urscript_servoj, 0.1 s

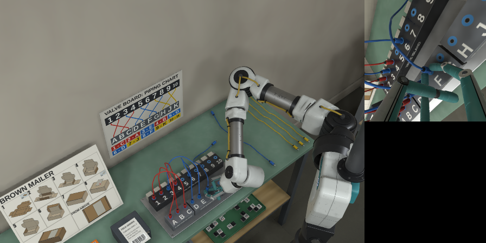R joints 91 26 -119 129 -141 89 143, 446 -98 71, 60 -14 -79, -68 44 -59, 38, tips 0 54 154, 12 8 204, -8 4 200. Torso joints 402. Base. Camera 201 843 1565, 23 -63 -74, -94 -33 -2
servoj([1.5953, 0.4585, -2.0790, 2.2534, -2.4663, 1.5529, 2.4874])
rq_move(199)
set_thumb([0.000, 0.054, 0.154])
set_index([0.012, 0.008, 0.204])
set_middle([-0.008, 0.004, 0.200])
set_torso([0.402])
set_base([0.000, 0.000, 0.0000])

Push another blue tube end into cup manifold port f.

servoj([1.5942, 0.4589, -2.0808, 2.2509, -2.4671, 1.5498, 2.4863])
rq_move(196)
set_index([-0.010, 0.007, 0.197])
set_middle([0.013, 0.006, 0.193])
